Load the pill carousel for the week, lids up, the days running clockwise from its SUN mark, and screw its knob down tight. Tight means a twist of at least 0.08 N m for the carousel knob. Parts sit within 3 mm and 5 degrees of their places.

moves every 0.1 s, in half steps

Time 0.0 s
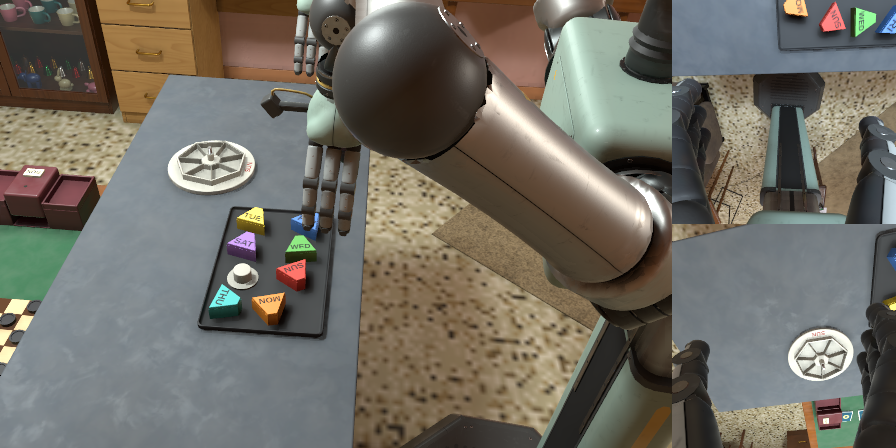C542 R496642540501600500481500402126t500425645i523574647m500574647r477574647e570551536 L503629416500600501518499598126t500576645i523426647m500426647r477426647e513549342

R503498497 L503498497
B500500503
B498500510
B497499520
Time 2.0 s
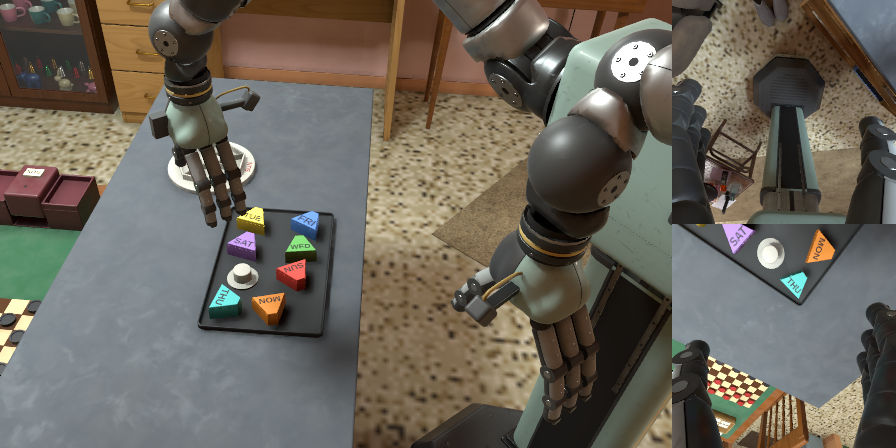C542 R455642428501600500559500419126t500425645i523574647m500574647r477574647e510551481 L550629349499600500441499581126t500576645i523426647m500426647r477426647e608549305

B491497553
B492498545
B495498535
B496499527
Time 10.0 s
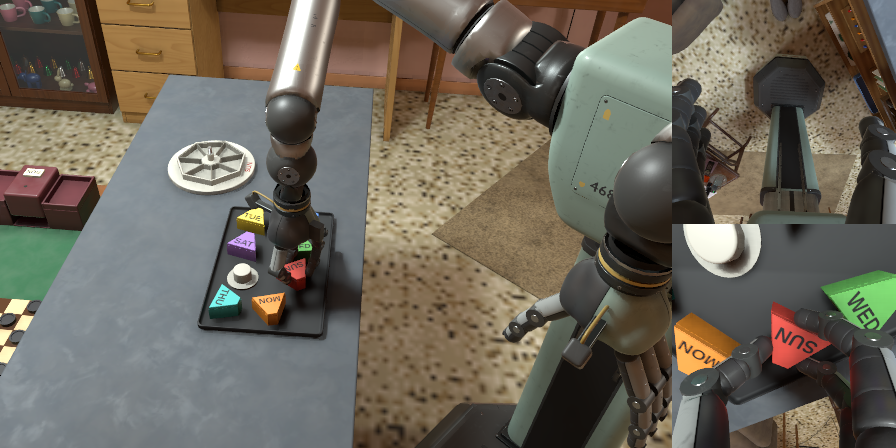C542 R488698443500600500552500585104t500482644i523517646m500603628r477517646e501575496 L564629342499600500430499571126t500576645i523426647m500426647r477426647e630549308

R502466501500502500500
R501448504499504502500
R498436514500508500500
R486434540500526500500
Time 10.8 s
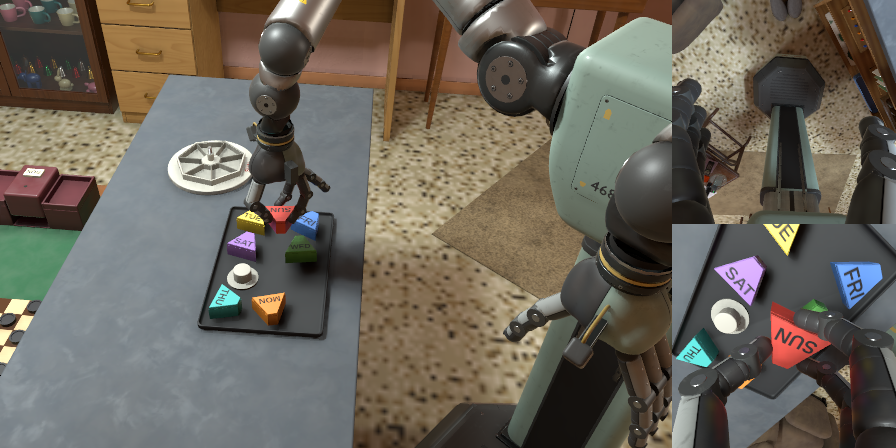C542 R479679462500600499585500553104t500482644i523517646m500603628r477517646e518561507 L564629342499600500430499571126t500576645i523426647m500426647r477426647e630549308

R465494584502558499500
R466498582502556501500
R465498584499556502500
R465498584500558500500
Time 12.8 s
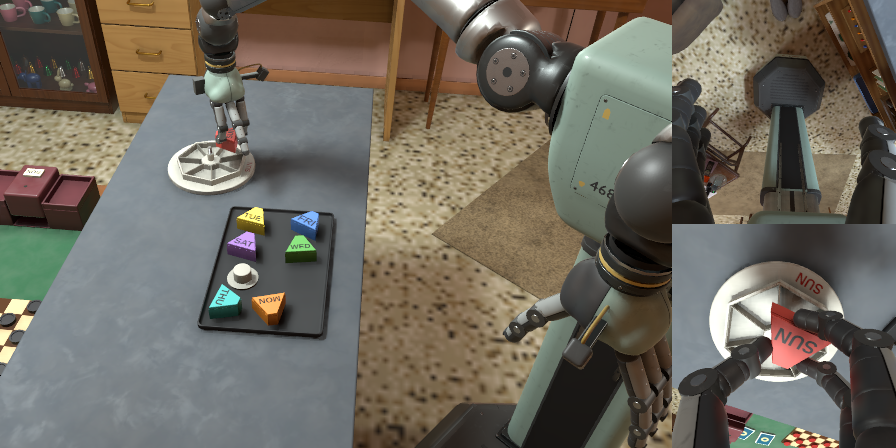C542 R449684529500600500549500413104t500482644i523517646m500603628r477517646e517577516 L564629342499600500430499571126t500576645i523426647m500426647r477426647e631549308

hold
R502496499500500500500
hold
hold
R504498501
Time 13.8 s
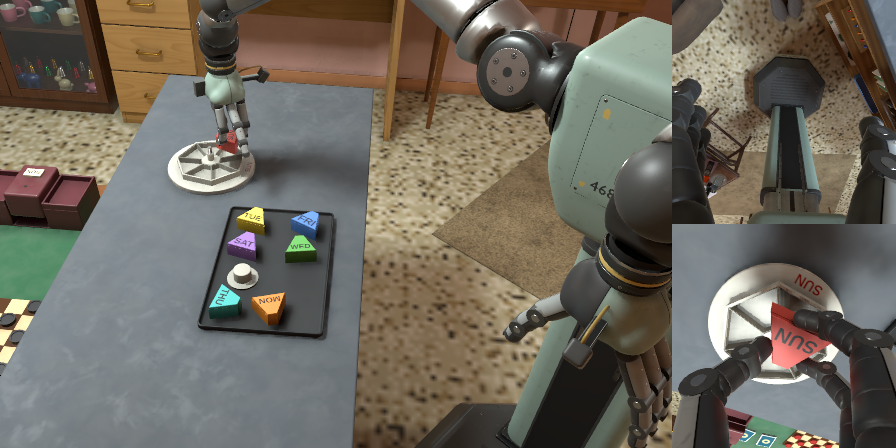C542 R449685529500600500548500412104t500482644i523517646m500603628r477517646e517578516 L564629342499600500430499571126t500576645i523426647m500426647r477426647e630549308

R506508500
R506508500500502500500
R507508498
R505508497500502500500
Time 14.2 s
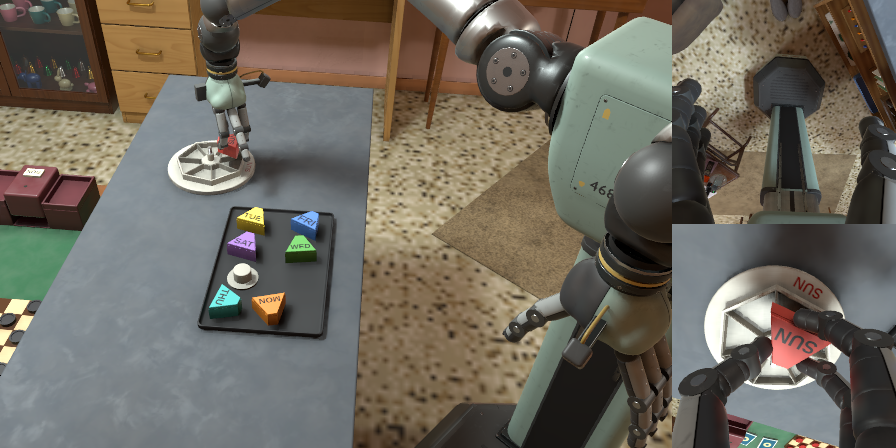C542 R450687529501600500547500412104t500482644i523517646m500603628r477517646e517579517 L564629342499600500430499571126t500576645i523426647m500426647r477426647e630549308

R504508499500502500500
R504508499500502500500
R506510500500502500500
R504510499
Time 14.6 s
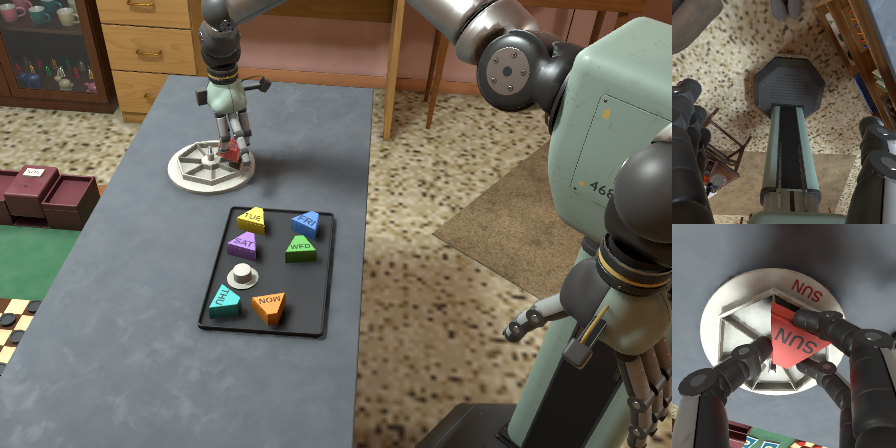C542 R450690528501600500546500411104t500482644i523517646m500603628r477517646e516580517 L564629342499600500430499571126t500576645i523426647m500426647r477426647e630549308

R504508499
R504508499
R502508501
R502508501
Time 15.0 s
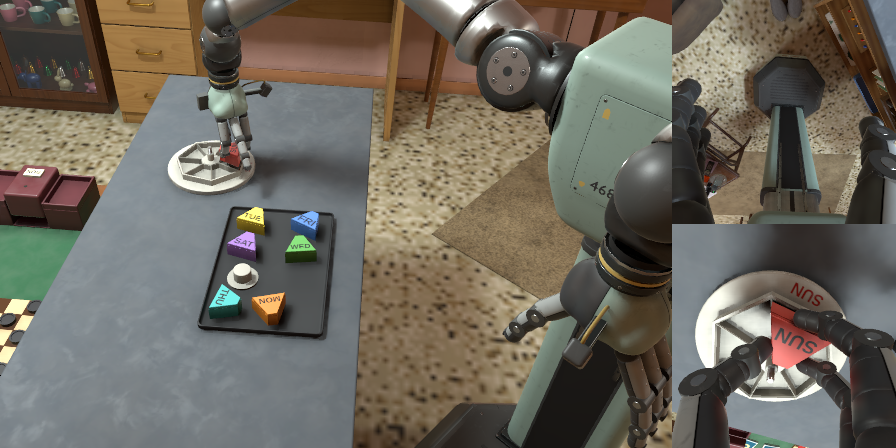C542 R450692528501600500546500411104t500482644i523517646m500603628r477517646e516581517 L564629342499600500430499571126t500576645i523426647m500426647r477426647e630549308

R502508501
R504510499
R504510499
R504510499
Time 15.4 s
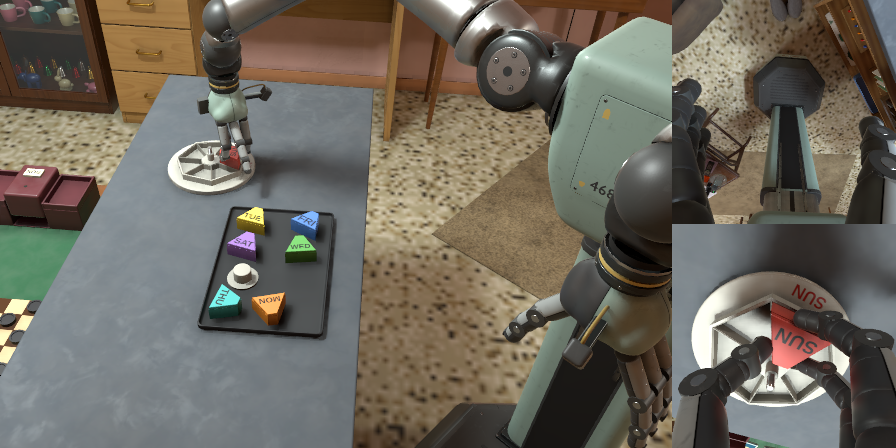C542 R450695528501600500546500411104t500482644i523517646m500603628r477517646e515583517 L564629342499600500430499571126t500576645i523426647m500426647r477426647e630549308

R504508501
R502506501
hold
R504500499
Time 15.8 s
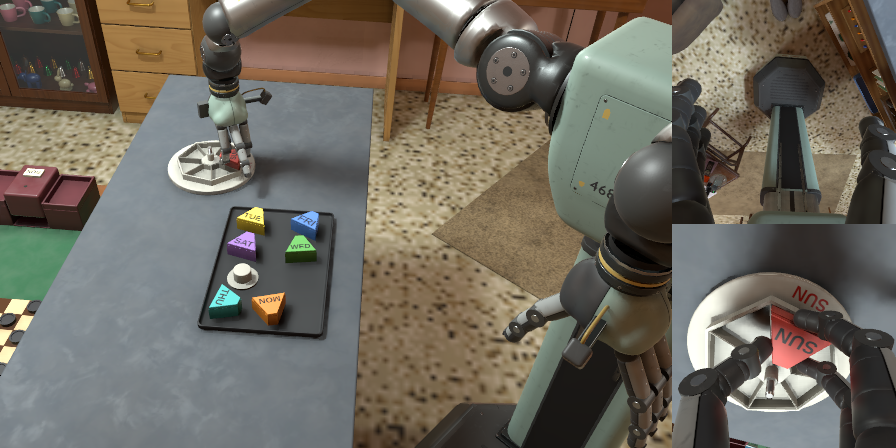C542 R450696528501600500546500411104t500482644i523517646m500603628r477517646e515584517 L564629342499600500430499571126t500576645i523426647m500426647r477426647e630549308

R504498499
hold
Rt500492500i500508500r500508500
Rt500488500i500506499r500507499
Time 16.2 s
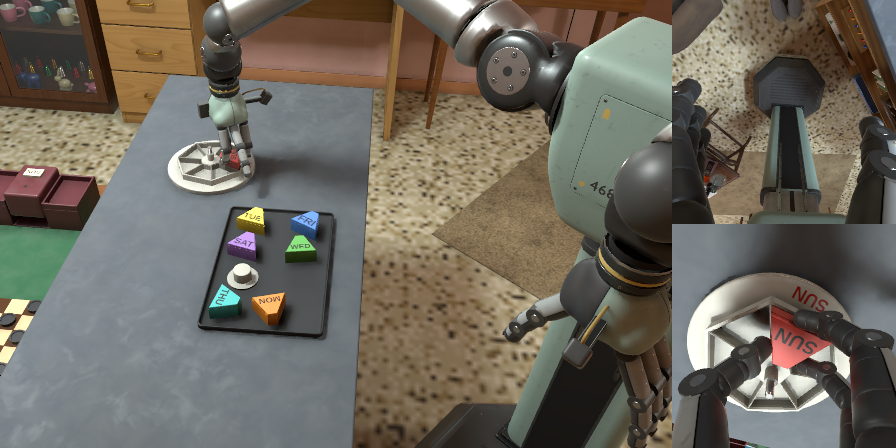C542 R450697528501600500546500411105t500481644i523518645m500603628r477518645e515584517 L564629342499600500430499571126t500576645i523426647m500426647r477426647e630549308

Rt500486499i500506498
Rt500494500i500508500r500507500
Rt500501500i500505501r500504501
Rt500505501i500503502r500502502
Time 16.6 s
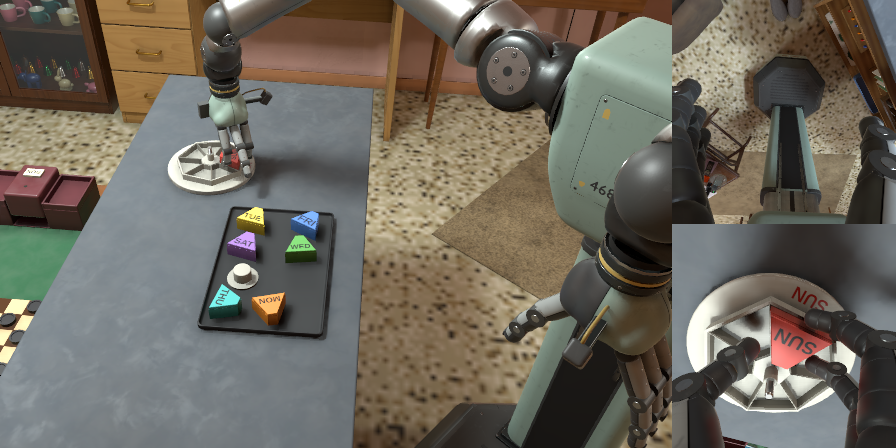C542 R450697528501600500546500411115t500471644i523526645m500603628r477526645e515584517 L564629342499600500430499571126t500576645i523426647m500426647r477426647e630549308

hold
Ri500499501
hold
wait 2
R504484501
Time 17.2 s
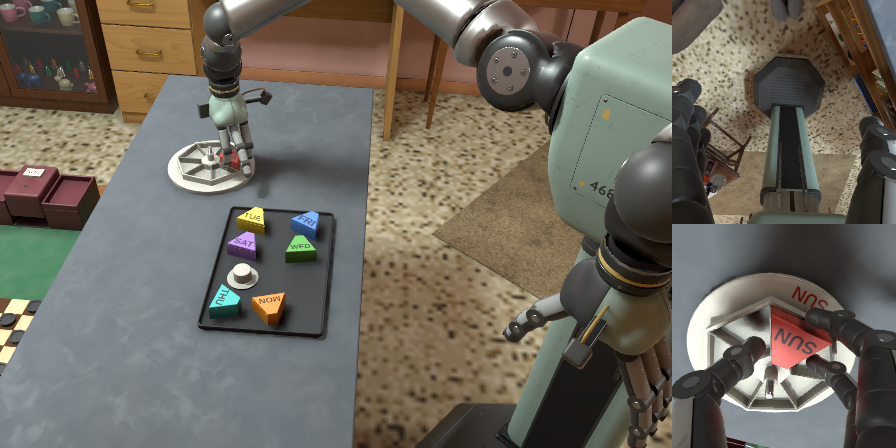C542 R450697528501600500546500411110t500475645i523526646m500603628r477526647e515584517 L564629342499600500430499571126t500576645i523426647m500426647r477426647e630549308

R504468499
R505452489
R509446476500496500500
R519448449500492500500
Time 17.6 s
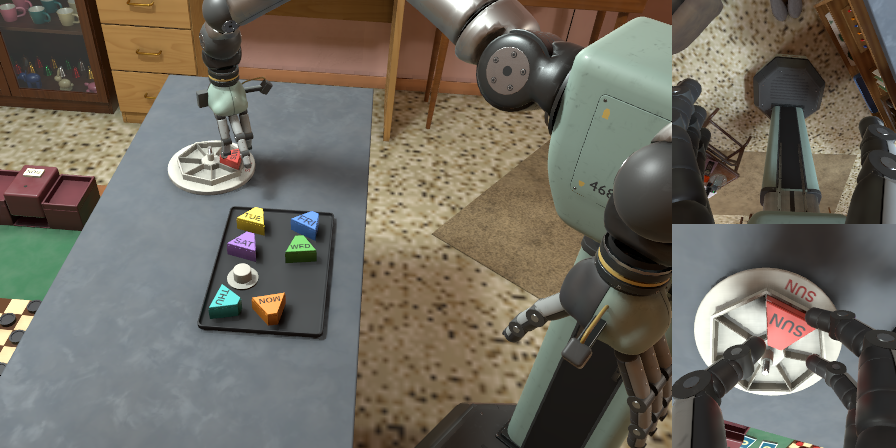C542 R451688526501600500547500411110t500475645i523526646m500603628r477526647e517578517 L564629342499600500430499571126t500576645i523426647m500426647r477426647e630549308

R528460425500490500500
R532474411499488502500
R531486407499486502500
R531496407498486499500
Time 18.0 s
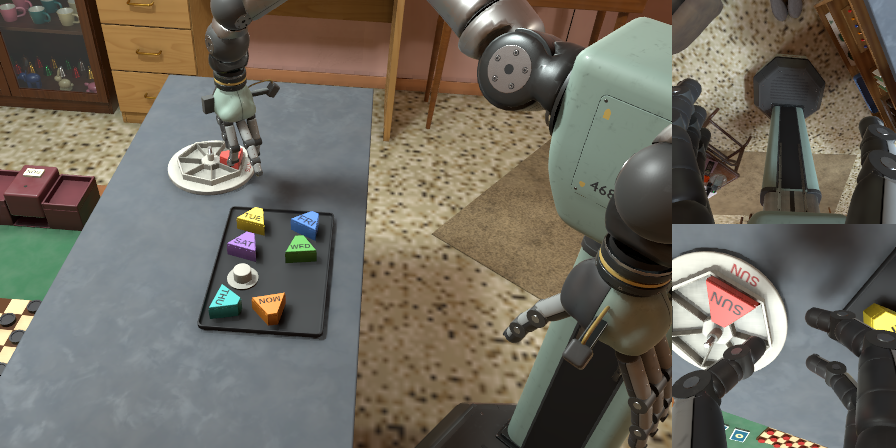C542 R457682508500600501554501416110t500475645i523526646m500603628r477526647e522572518 L564629342499600500430499571126t500576645i523426647m500426647r477426647e630549308

R531504407498486499500
R530510413500488500500
R528514419500488500500
R523520434498490499500
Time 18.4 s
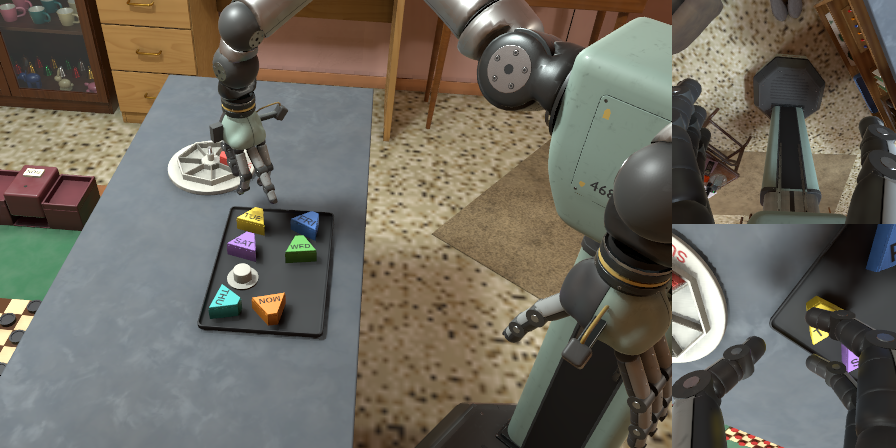C542 R462684489500600501562501422110t500475645i523526646m500603628r477526647e520573517 L564629342499600500430499571126t500576645i523426647m500426647r477426647e630549308

R518522453498494499500
R512520472500496500500
R508514488
R506508495
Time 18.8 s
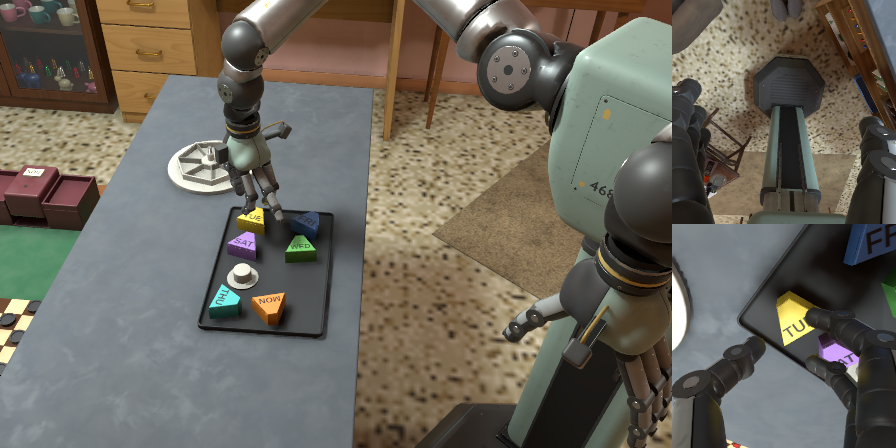C542 R465689482500600500565500424110t500475645i523526646m500603628r477526647e518577517 L564629342499600500430499571126t500576645i523426647m500426647r477426647e630549308

hold
hold
hold
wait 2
R500496500
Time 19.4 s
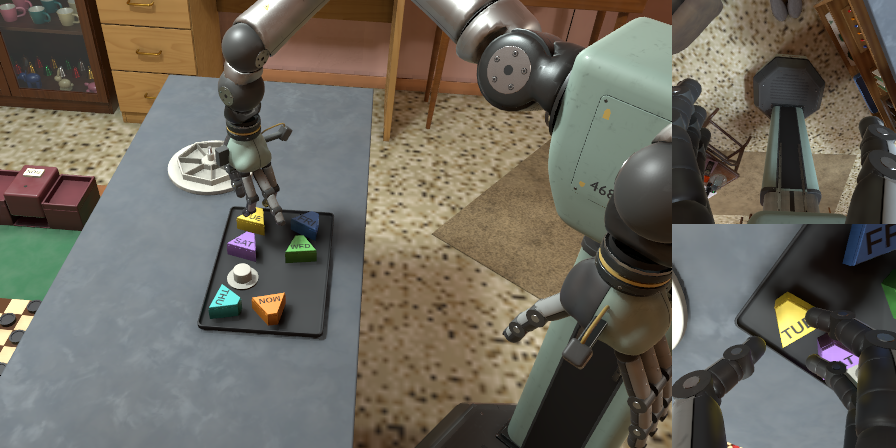C542 R465689482500600500565500424110t500475645i523526646m500603628r477526647e517577517 L564629342499600500430499571126t500576645i523426647m500426647r477426647e630549308

hold
hold
hold
R510508501500502500500
R514518502500504500500
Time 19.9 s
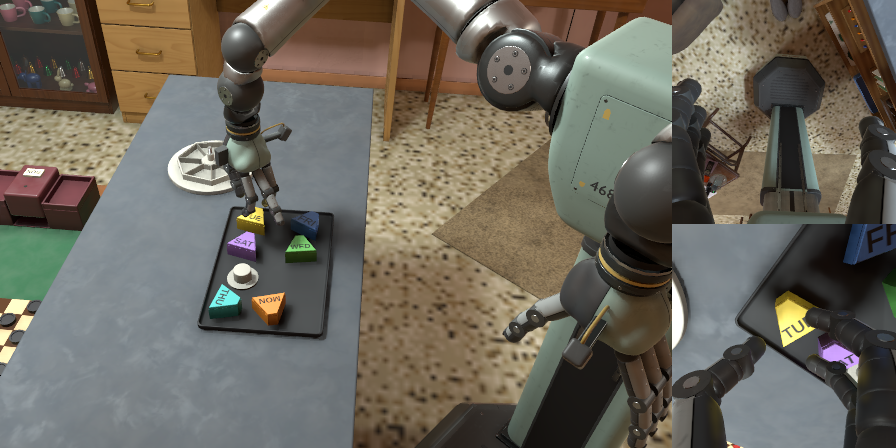C542 R465690482500600500564500424110t500475645i523526646m500603628r477526647e517577517 L564629342499600500430499571126t500576645i523426647m500426647r477426647e630549308

R512526501500504500500
R510528501500504500500
R506526500
R502520499
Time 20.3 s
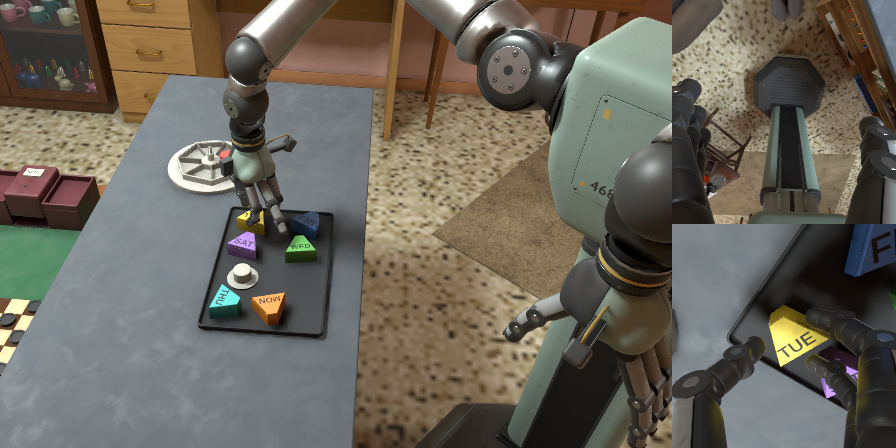C542 R467696482500600500562500422110t500475645i523526646m500603628r477526647e516580517 L564629342499600500430499571126t500576645i523426647m500426647r477426647e630549308

R504512501
R504502501
hold
hold
Rt500507500i500492500r500492500
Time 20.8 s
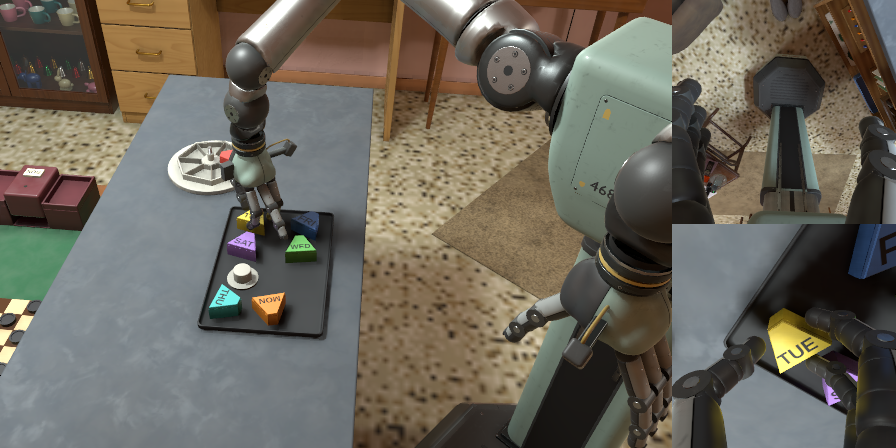C542 R467698482500600500562500422110t500475645i523526646m500603628r477526647e516581517 L564629342499600500430499571126t500576645i523426647m500426647r477426647e630549308

hold
Rr500493500
hold
Rt500502500r500498500
Rt500503500i500497500r500497499
Rt500505500i500496500r500496499
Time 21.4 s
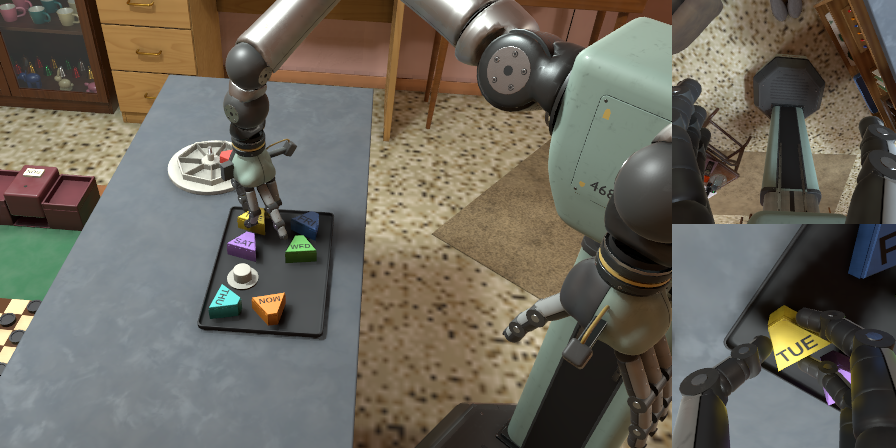C542 R467698482500600500562500422104t500482645i523518647m500603628r477518647e516581517 L564629342499600500430499571126t500576645i523426647m500426647r477426647e630549308

Rt500506500i500495500r500495499
Rt500506500r500495499
Rt500506499r500495499
Ri500496498
hold
R502498499
R502486499
R504470501
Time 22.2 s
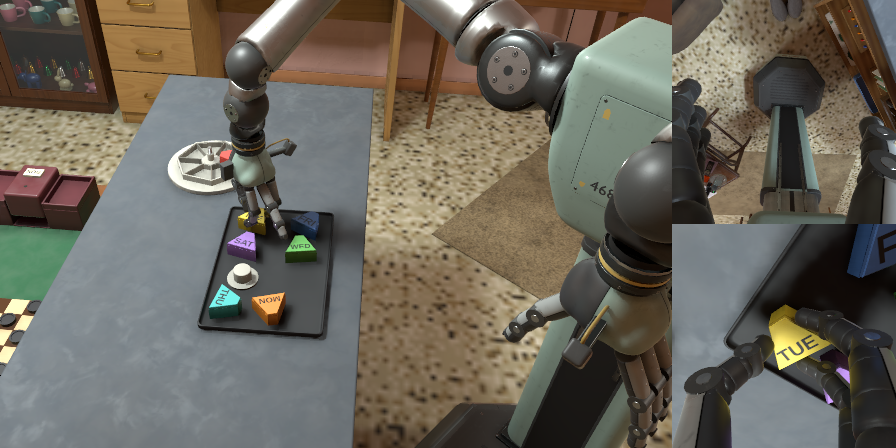C542 R467697482500600500562500422103t500482646i523518647m500603628r477518647e516580517 L564629342499600500430499571126t500576645i523426647m500426647r477426647e630549308

R501448504
R495436511
R476436531500498500500
R455446554
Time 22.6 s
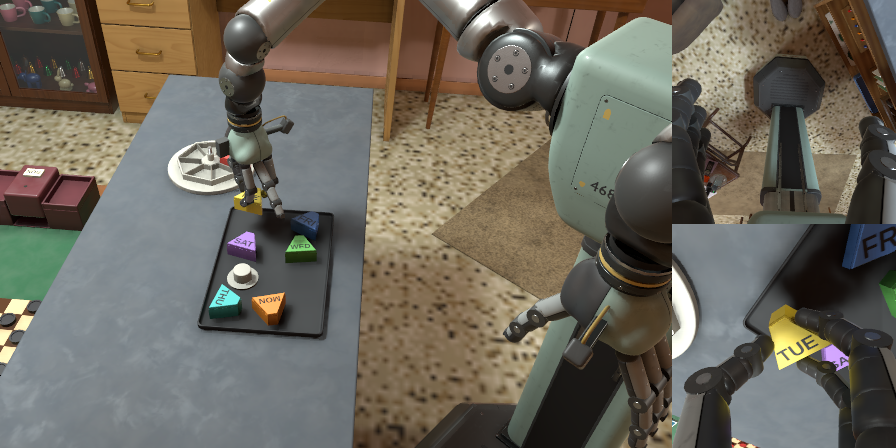C542 R464685485500600500563500422103t500482646i523518647m500603628r477518647e520574517 L564629342499600500430499571126t500576645i523426647m500426647r477426647e630549308

R443460569500498500500
R437476573500498500500
R436492575500498500500
R436500577500498500500
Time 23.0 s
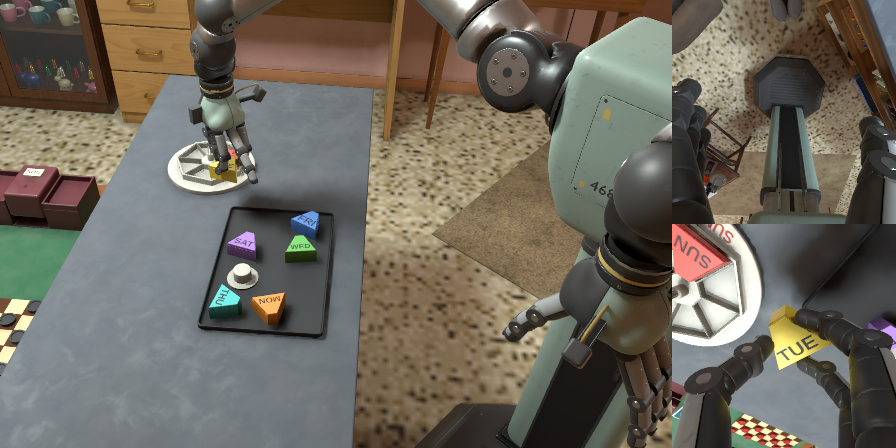C542 R450680500500600500564499423103t500482646i523518647m500603628r477518647e517574515 L564629342499600500430499571126t500576645i523426647m500426647r477426647e630549308

R441506573500498500500
R446512565501498502500
R455516556501498502500
R467518540
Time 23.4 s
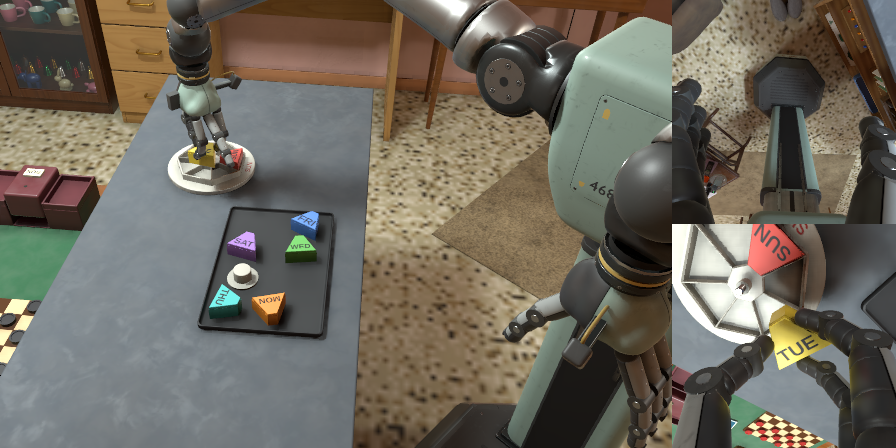C542 R438682515501600499565499424103t500482646i523518647m500603628r477518647e508582510 L564629342499600500430499571126t500576645i523426647m500426647r477426647e631549308

R485518523
R497514510
R501506502
hold
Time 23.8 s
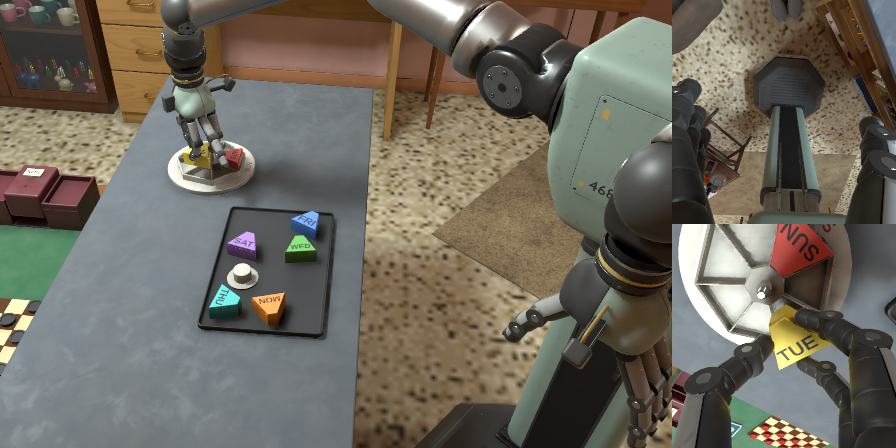C542 R435686518500600500565500424103t500482646i523518647m500603628r477518647e506586508 L564629342499600500430499571126t500576645i523426647m500426647r477426647e631549308

hold
hold
hold
R506496500
R507496498
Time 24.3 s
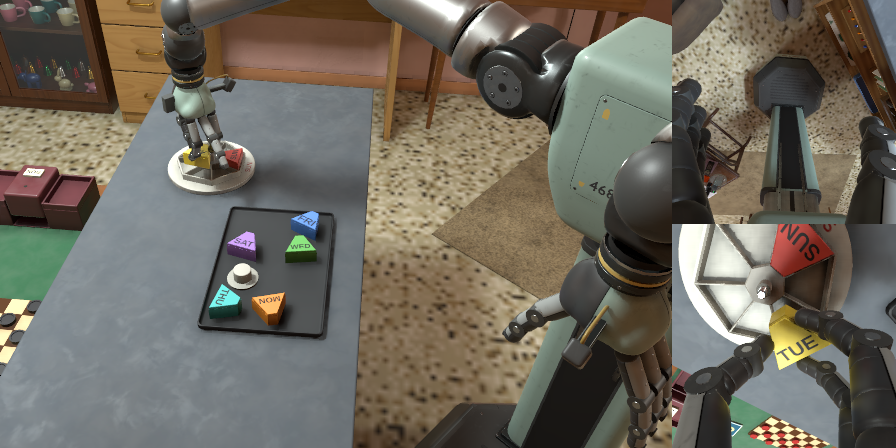C542 R435686518500600500565500424103t500482646i523518647m500603628r477518647e506586508 L564629342499600500430499571126t500576645i523426647m500426647r477426647e631549308

hold
hold
hold
R504500501500498500500
R504504501
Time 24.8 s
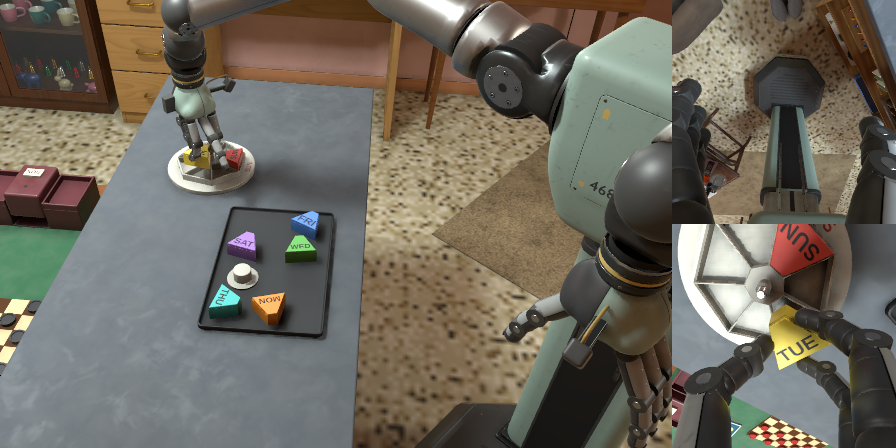C542 R435686518500600500566500425103t500482646i523518647m500603628r477518647e506586508 L564629342499600500430499571126t500576645i523426647m500426647r477426647e631549308

R504508501501498502500
R504508501501496502500
R504508499499496502500
R504508501499498502500
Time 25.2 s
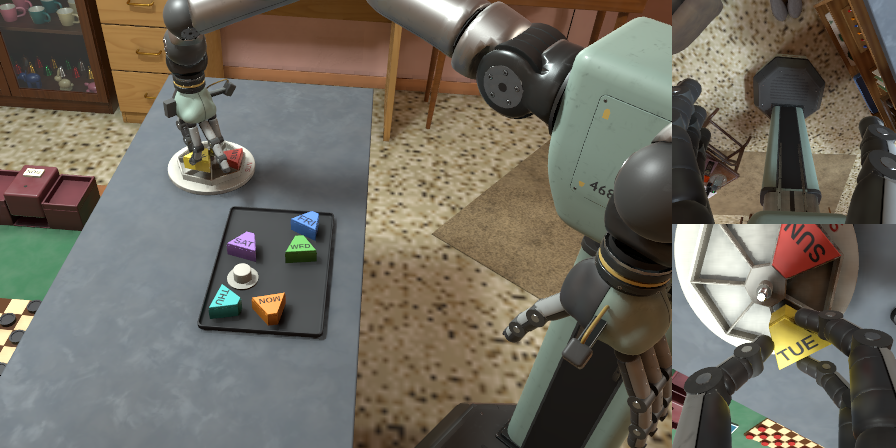C542 R435689518499600500568501426103t500482646i523518647m500603628r477518647e506587509 L564629342499600500430499571126t500576645i523426647m500426647r477426647e631549308

R504508501
R504508501
R504508499
R504508499
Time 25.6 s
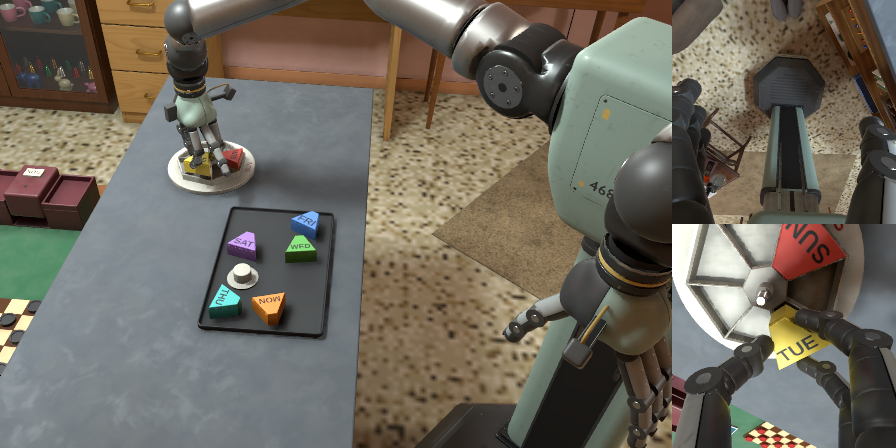C542 R435691518499600500568501426103t500482646i523518647m500603628r477518647e506589509 L564629342499600500430499571126t500576645i523426647m500426647r477426647e631549308

R504508499
R504508501
R504508499
R506508500
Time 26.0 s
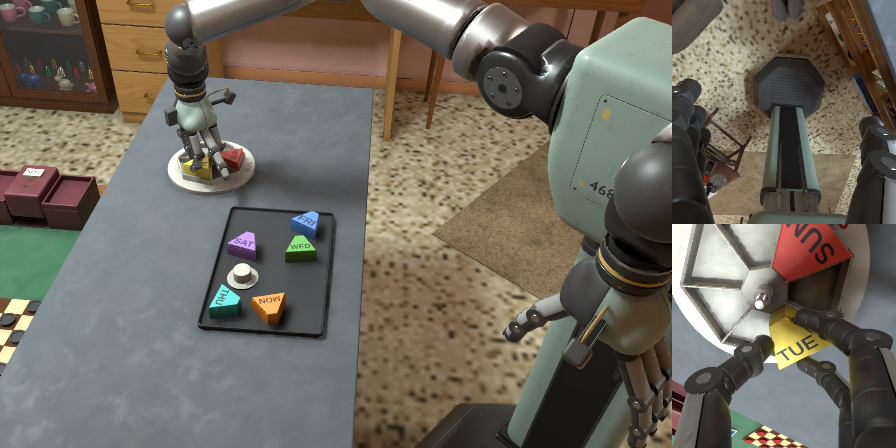C542 R435694518499600500568501426103t500482646i523518647m500603628r477518647e505590509 L564629342499600500430499571126t500576645i523426647m500426647r477426647e631549308

R506508500
R506510500
R504508499
hold
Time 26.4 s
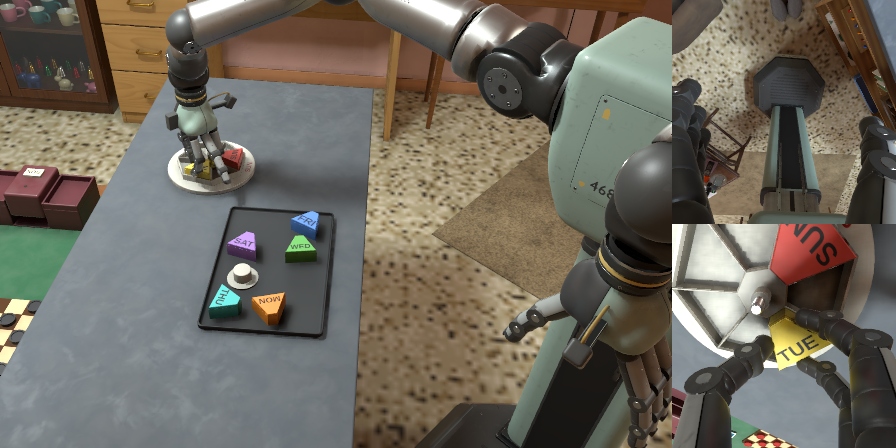C542 R435696518499600500568501426103t500483646i523518647m500603628r477518647e505592509 L564629342499600500430499571126t500576645i523426647m500426647r477426647e631549308

hold
Rt500493500i500505500r500507500
Rt500488499i500508500
Rt500489498r500507499
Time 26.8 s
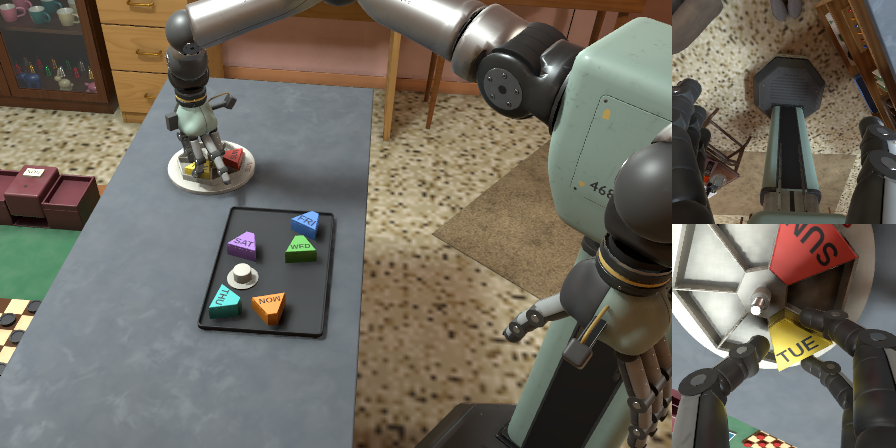C542 R435696518499600500568501426109t500476646i523523647m500603628r477523647e505592509 L564629342499600500430499571126t500576645i523426647m500426647r477426647e630549308

Rt500489499i500508500r500508499
Rt500498500i500503500r500504500
Rt500502500i500501500r500501500
Rt500504500i500499500
Rt500504500
hold
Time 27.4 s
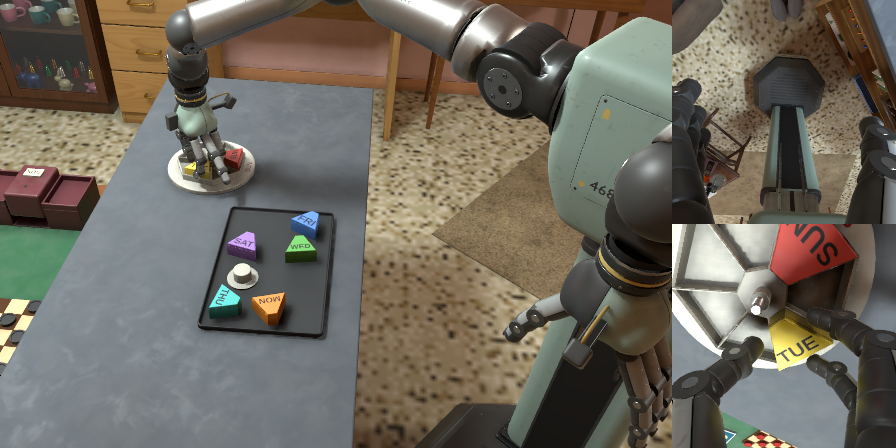C542 R435696518499600500568501426111t500475645i523527647m500603628r477527646e505592509 L564629342499600500430499571126t500576645i523426647m500426647r477426647e631549308

hold
hold
R506482502
R507464498499498502500
R508450486500488500500
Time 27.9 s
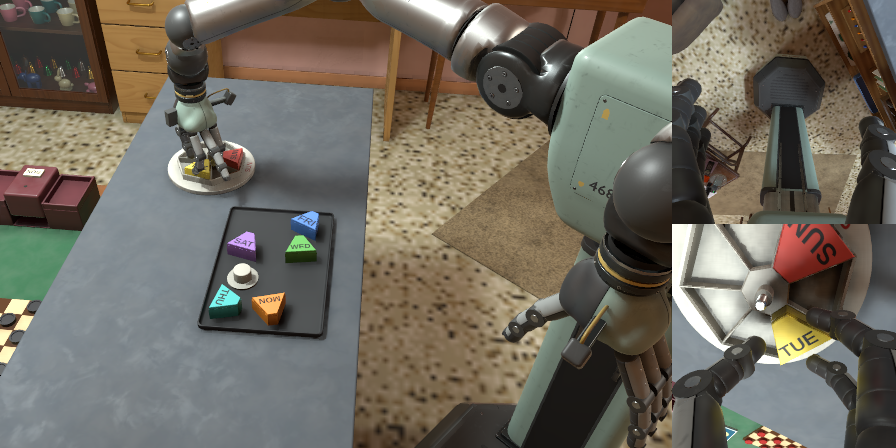C542 R434693518498600500568501427110t500475645i523527647m500603628r477527646e506590509 L564629342499600500430499571126t500576645i523426647m500426647r477426647e631549308

R515446471502476501500
R521452450502460501500
R525464434501446498500
R526478431501442498500
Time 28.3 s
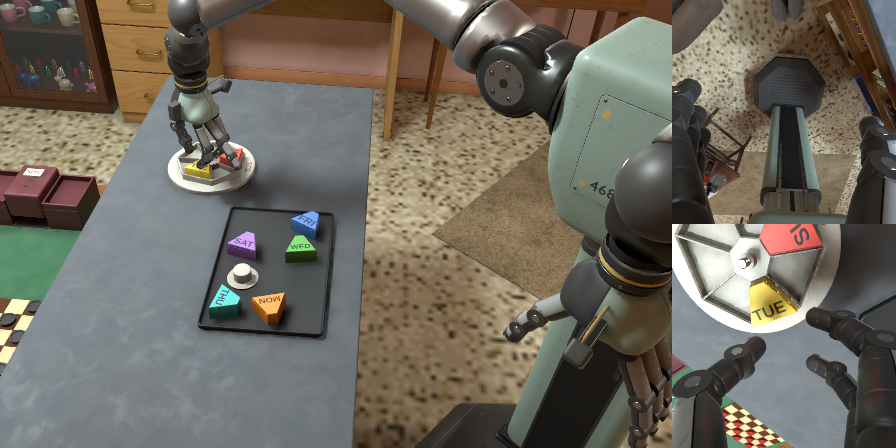C542 R438683508498600501586502448110t500475645i523527647m500603628r477527646e509579509 L564629342499600500430499571126t500576645i523426647m500426647r477426647e631549308

R525486428501440498500
R523492428500440500500
R525496428500440500500
R525496428501440498500
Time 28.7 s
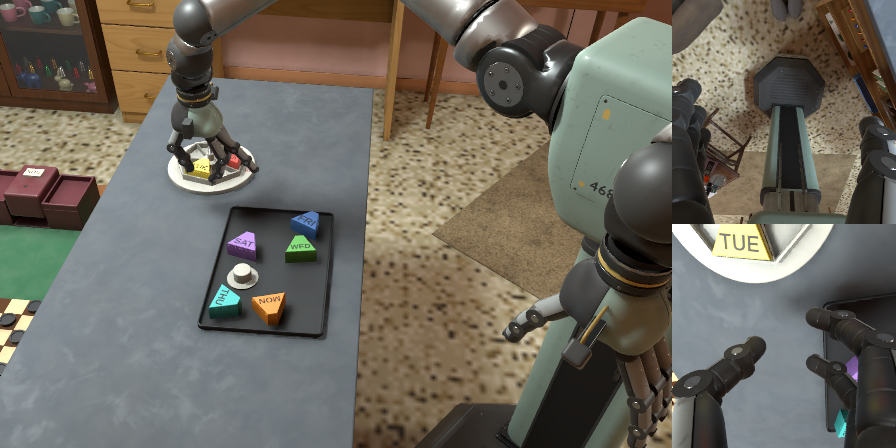C542 R442682493499600500600501491110t500475645i523527647m500603628r477527646e509573506 L564629342499600500430499571126t500576645i523426647m500426647r477426647e630549308

R525496428501440498500
R526498426500440500500
R526498426500440500500
R525498428498440499500
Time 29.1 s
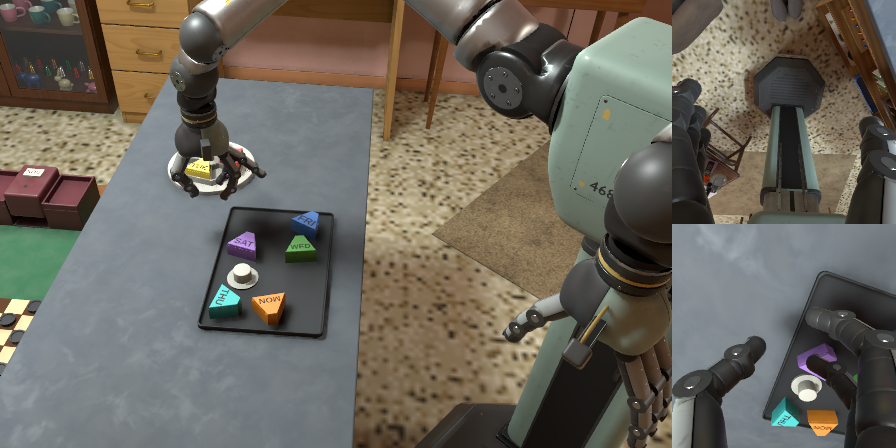C542 R447682477500600501593500536110t500475645i523527647m500603628r477527646e508569501 L564629342499600500430499571126t500576645i523426647m500426647r477426647e630549308

R525498430498440499500
R525496428500440500500
R525496428500442500500
R525498428500440500500
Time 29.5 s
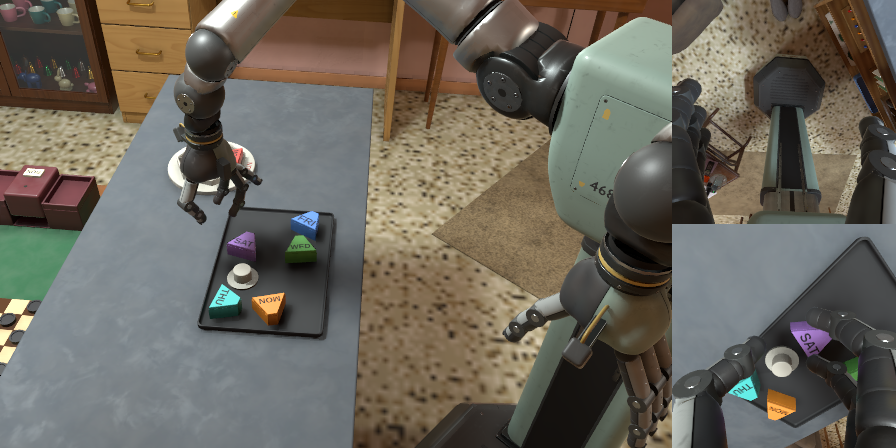C542 R452682461500600500568500573110t500475645i523527647m500603628r477527646e505565494 L564629342499600500430499571126t500576645i523426647m500426647r477426647e630549308

R525500430500440500500
R525500430500442500500
R525502428498442499500
R525504428498440499500
